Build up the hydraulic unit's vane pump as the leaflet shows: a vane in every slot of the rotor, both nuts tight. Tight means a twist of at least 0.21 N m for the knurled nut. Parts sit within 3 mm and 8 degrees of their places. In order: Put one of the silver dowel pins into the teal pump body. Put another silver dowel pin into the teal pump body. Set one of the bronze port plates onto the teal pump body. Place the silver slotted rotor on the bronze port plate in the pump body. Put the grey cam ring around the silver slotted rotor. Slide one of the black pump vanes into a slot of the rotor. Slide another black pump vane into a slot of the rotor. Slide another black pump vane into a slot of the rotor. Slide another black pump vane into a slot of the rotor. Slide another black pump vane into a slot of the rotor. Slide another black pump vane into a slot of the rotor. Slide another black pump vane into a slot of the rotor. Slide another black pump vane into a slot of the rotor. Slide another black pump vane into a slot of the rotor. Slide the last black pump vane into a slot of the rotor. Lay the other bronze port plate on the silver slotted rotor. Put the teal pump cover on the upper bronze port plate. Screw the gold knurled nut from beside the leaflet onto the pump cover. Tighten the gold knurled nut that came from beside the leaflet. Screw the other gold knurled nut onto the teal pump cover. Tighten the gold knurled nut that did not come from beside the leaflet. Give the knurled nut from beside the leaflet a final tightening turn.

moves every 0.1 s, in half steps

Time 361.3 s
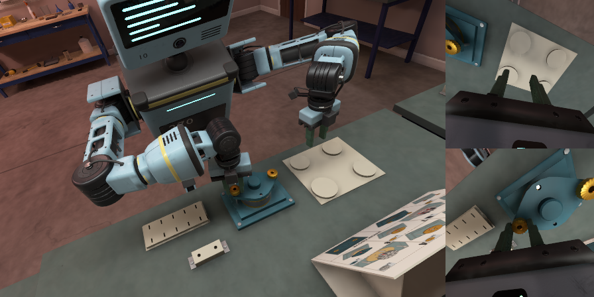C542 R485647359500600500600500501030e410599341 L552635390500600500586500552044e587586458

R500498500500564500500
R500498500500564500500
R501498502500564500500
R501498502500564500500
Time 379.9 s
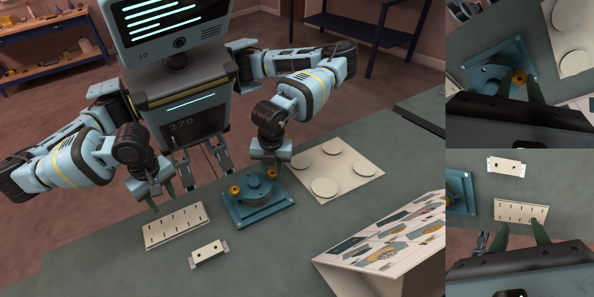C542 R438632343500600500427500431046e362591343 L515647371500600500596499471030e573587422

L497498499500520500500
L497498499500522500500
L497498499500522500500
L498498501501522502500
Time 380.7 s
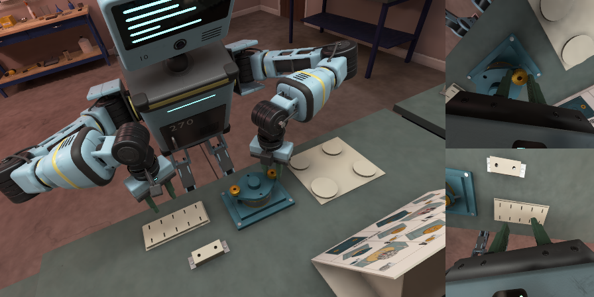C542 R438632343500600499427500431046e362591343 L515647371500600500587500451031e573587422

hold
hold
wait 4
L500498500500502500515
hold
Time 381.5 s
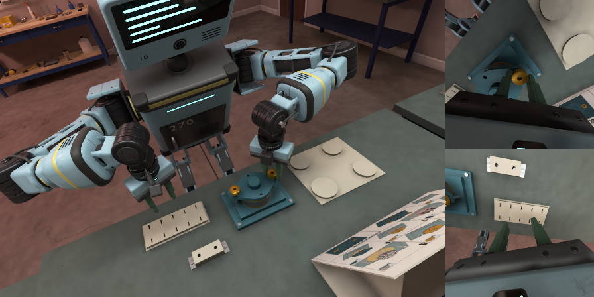C542 R438632343500600500427500431046e362591343 L515647371500600500587500450039e573587422

hold
L500500500500500500500
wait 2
L498498501
L499494503
L501486502
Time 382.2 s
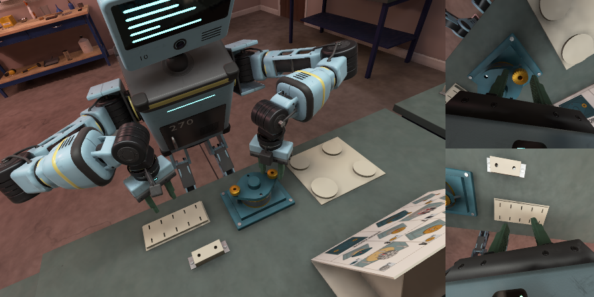C542 R438632343500600500427500431046e362591343 L515647371500600500587500450046e573587422

L503478501
L508470504
L516464509
L531466520
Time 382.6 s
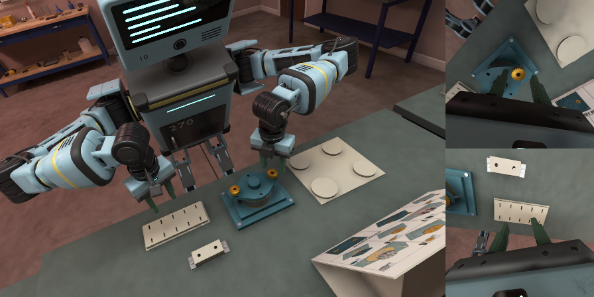C542 R438632343500600500427500431046e362591343 L516640372500600500587500450046e574584424

L545470530
L559474538
L566478539e532496569
L569484541
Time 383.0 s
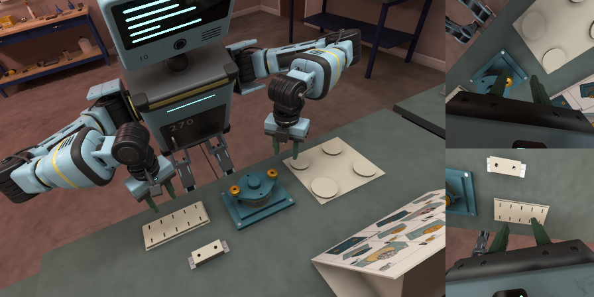C542 R438632343500600500427500431046e362591343 L528635380500600500587500450046e581584437

L569486541
L569490542
L567490543
L567488541
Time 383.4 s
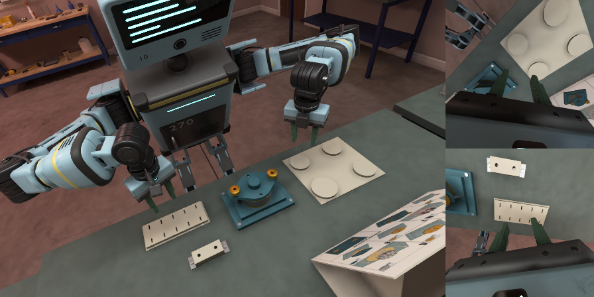C542 R438632343500600500427500431046e362591343 L543632389500600500587500450046e586587453

L563490538
L558492534e506504557
L547494529e505506547
Re502506499 L530494519e502506529
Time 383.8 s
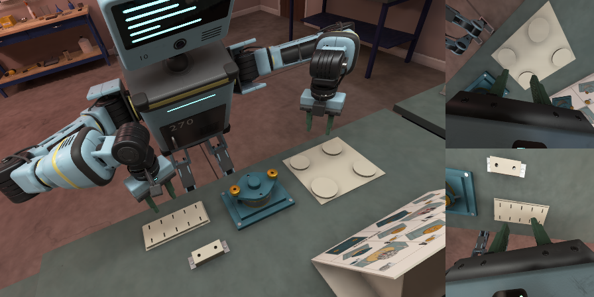C542 R438632343500600500427500431046e362591343 L555630396500600500587500450046e588589465

L516498509
hold
hold
hold
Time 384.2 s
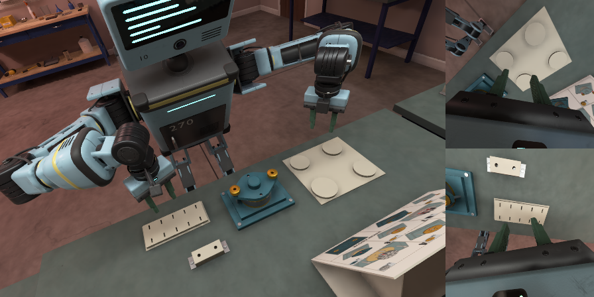C542 R438632343500600500427500431046e362592343 L558630398500600500587500450046e588589467

hold
hold
hold
hold
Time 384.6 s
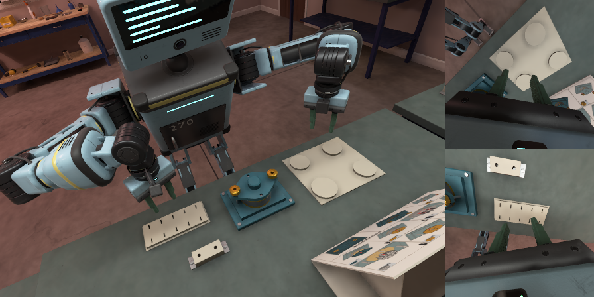C542 R438632343500600500427500431046e362592343 L558630398500600500587500450046e588589467

hold
hold
hold
hold
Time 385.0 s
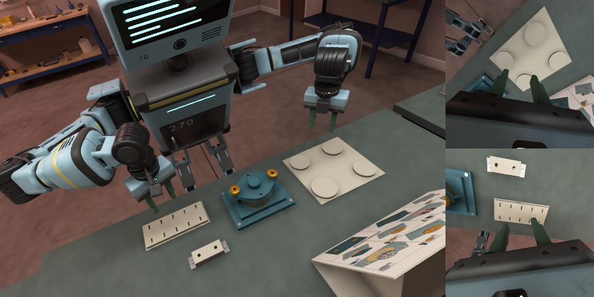C542 R438632343500600500427500431046e362592343 L558630398500600500587500450046e588589467

done
